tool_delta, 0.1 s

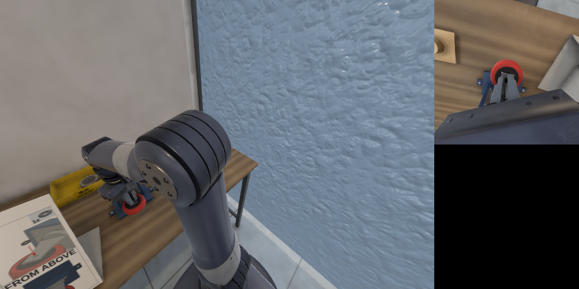R -311 479 298, -1 100 0, -29 0 -96, 8. Base. Camera 585, 0 61 79, 100 0 0

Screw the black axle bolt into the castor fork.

R499500500500500501514 B500500500
